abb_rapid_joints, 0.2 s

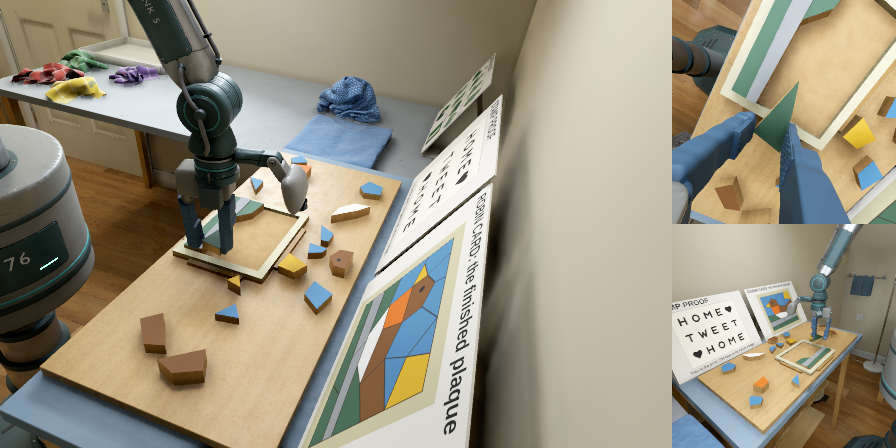R joints -27 33 122 -1 25 89, 433 207 78, 1 0 -100, 87 49 1, 36. Torso joints 255. Camera 887 -199 554, -41 71 -58, 83 55 9
MoveAbsJ [-27.4,33.0,121.9,-0.9,24.5,89.1], vmax, fine, tool0;
g_MoveTo 35.6;
Set_torso [255.0];

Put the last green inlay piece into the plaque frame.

MoveAbsJ [-29.9,33.0,122.6,-0.1,24.4,84.2], vmax, fine, tool0;
g_MoveTo 32.5;
